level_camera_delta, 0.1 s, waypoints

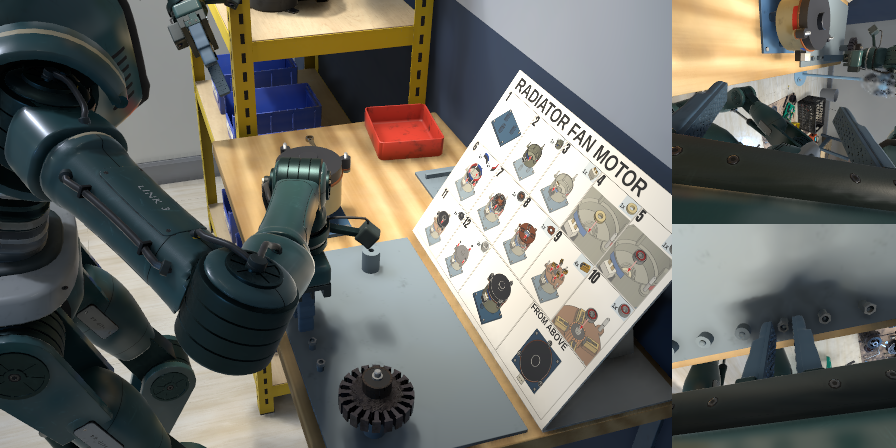R -39 681 757, 0 100 0, 28 0 -96, 19. L -202 532 1204, 40 59 -70, -5 -75 -66, 110. Base. Camera 711, 0 57 82, 100 -1 0

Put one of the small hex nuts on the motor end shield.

R500499500500500499488 B500499500
